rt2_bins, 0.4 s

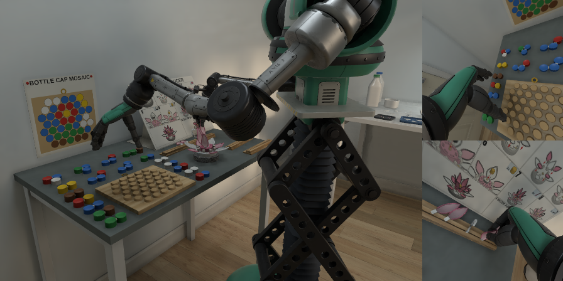R 326 -529 75, -14 10 -98, 75 -64 -17, 0, tips 15 38 125, 17 52 126, 6 43 71, -10 40 63, -22 40 57. L 549 14 166, 0 0 -100, -100 0 0, 96, tips 15 12 123, 21 -106 124, 4 -106 125, -13 -107 122, -28 -104 102. Base. Camera 279 882 476, 0 -95 -32, -100 0 1

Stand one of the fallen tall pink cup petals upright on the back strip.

0 128 128 122 128 128 128 254 129 128 127 128 128 128 128 128 127 128 128 128 129 128 127 128 128 128 128 128 128 0 128 128 128 128 128 128 128 128 128 128 128 128 128 128 128 128 128 128
